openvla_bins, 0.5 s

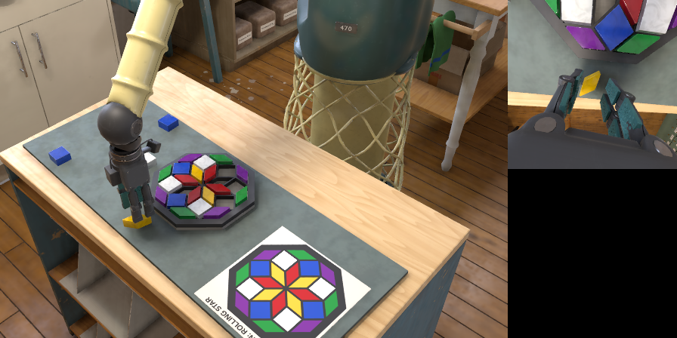R -260 81 1296, 2 75 67, 56 55 -62, 42. Base. Camera 987, -1 -75 -66

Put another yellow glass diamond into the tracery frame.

123 130 128 128 130 128 96 128 128 128
